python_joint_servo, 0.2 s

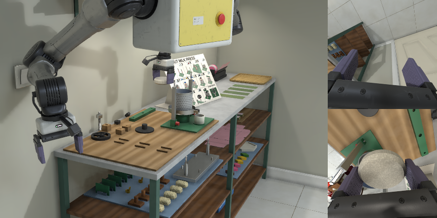R joints 49 63 -71 92 71 -72 -56, 480 -430 234, 1 0 -100, 100 -9 1, 87. L joints 59 7 133 135 133 91 8, 56 447 228, -1 -9 -100, 30 95 -9, 94. Torso joints 631. Base. Camera -874 1055 668, 65 -71 -28, -74 -67 2
right.servo_j([0.852, 1.094, -1.246, 1.604, 1.233, -1.256, -0.971])
right.gripper.move(0.087)
left.servo_j([1.023, 0.130, 2.319, 2.349, 2.315, 1.582, 0.136])
left.gripper.move(0.094)
torso.move(0.631)
base.move(0.000, 0.000, 0.000)

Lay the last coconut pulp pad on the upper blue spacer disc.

right.servo_j([0.830, 1.160, -1.233, 1.553, 1.278, -1.220, -1.129])
right.gripper.move(0.077)
